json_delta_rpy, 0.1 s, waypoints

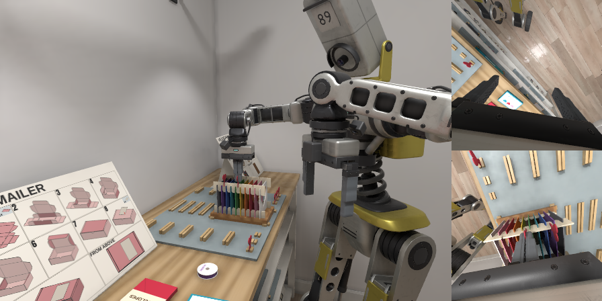R 346 -232 170, 0 0 -100, 81 -59 0, 1. L 320 240 252, 0 0 -100, 0 100 0, 110. Base. Camera 639 680 441, -26 -95 -17, -96 27 -2

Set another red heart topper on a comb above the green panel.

{"right": {"position": {"x": 0.0, "y": 0.0, "z": -2.0}, "rotation": {"roll": 0.7, "pitch": -0.4, "yaw": 0.0}, "grip": 0.00}, "left": {"position": {"x": -0.8, "y": -0.3, "z": 0.0}, "rotation": {"roll": -0.5, "pitch": -0.1, "yaw": 0.6}}}
